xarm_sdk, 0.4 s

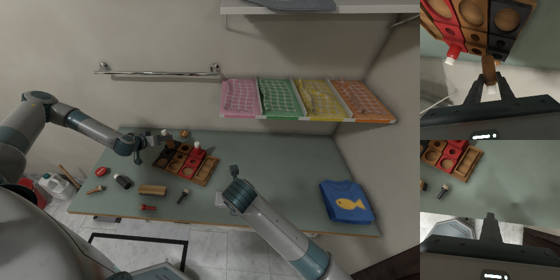R 487 -190 148, 34 16 -93, 42 -91 0, 0. L 655 274 140, 85 -1 -53, -21 91 -35, 37. Base. Camera 155 -303 834, 60 37 -71, 51 -86 -3
right.set_servo_cartesian([486.9, -190.3, 147.6, -179.8, -21.9, 24.5])
right.set_gripper_position(0)
left.set_servo_cartesian([654.6, 274.3, 140.1, -146.8, 50.3, -140.5])
left.set_gripper_position(244)
base.move(0.0, 0.0, 0.0)

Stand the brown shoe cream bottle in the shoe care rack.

right.set_servo_cartesian([486.9, -190.4, 147.5, -179.7, -21.9, 24.5])
left.set_servo_cartesian([681.4, 233.5, 139.3, -162.4, 59.1, -165.6])
left.set_gripper_position(179)
base.move(-0.1, 0.2, 0.0)
